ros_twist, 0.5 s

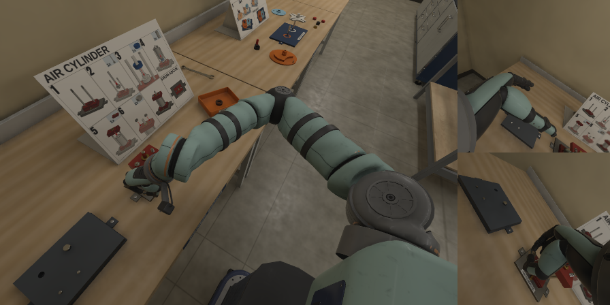R 502 -85 109, 1 1 -100, 94 33 1, 3, tips 15 27 90, 15 49 91, 5 37 56. L 481 154 353, 52 -74 -43, -70 -66 28, 81, tips 13 10 103, 18 -89 104, 3 -89 105. Base. Camera 255 17 596, 24 -54 -81, -85 -52 10

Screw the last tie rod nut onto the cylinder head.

right_twist: {linear: {x: 0.061, y: -0.155, z: 0.068}, angular: {x: 0.01, y: 0.01, z: 0.33}}
right_gripper: {position: 0.000}
right_thumb: {thumb_x: 0.000, thumb_y: 0.000, thumb_z: 0.000}
right_index: {index_x: 0.000, index_y: 0.000, index_z: 0.000}
right_middle: {middle_x: 0.000, middle_y: 0.001, middle_z: -0.005}
left_twist: {linear: {x: 0.000, y: -0.002, z: 0.000}, angular: {x: 0.00, y: 0.00, z: 0.00}}
left_gripper: {position: 0.081}
left_thumb: {thumb_x: 0.000, thumb_y: 0.000, thumb_z: 0.000}
left_index: {index_x: 0.000, index_y: 0.000, index_z: 0.000}
left_middle: {middle_x: 0.000, middle_y: 0.000, middle_z: 0.000}
cmd_vel: {linear: {x: 0.000, y: 0.000}, angular: {z: 0.000}}
